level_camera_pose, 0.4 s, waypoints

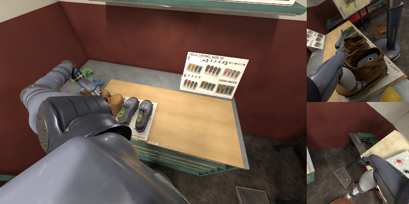R 562 277 -106, 0 100 0, 94 0 34, 96, tips 15 -12 123, 21 106 124, 4 106 125, -13 107 122, -28 104 102. L -405 593 467, -7 98 -18, -95 -2 31, 62, tips 15 -13 124, 21 -90 127, 3 -90 126, -13 -88 122, -28 -87 109. Base. Head 45 53. Camera 727, 0 80 60, 100 0 0
R640569224500600500594500534096t500500500i500500500m500500500r500500500l500500500 L399648367493598482405498531062t500500500i500500500m500500500r500500500l500500500 B500500500 E500500

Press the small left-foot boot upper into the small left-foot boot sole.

R641569224500600499594500535096 L399650367493598482405499531047t500465491i500511500m501522497r501503500
